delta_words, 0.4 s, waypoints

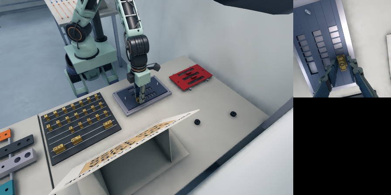R -30 572 494, 0 100 -1, 55 0 -84, 28. Base. Camera 618, 1 76 65, 100 -1 0

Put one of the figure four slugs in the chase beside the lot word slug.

R left 11 up 24 near 3
